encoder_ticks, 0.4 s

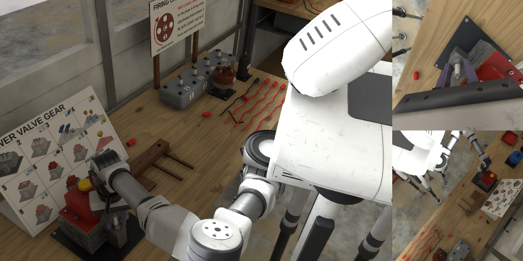R joints -86 112 92 124 73 77 -159, 605 152 108, 0 0 -100, 84 54 0, 31. Torso joints 644. Base. Camera 256 667 957, 20 -74 -64, -95 -30 5
1073,3317,3095,3459,2876,2920,240,31,644,0,0,2048

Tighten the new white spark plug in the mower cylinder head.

1074,3317,3095,3459,2876,2920,239,17,644,0,0,2048
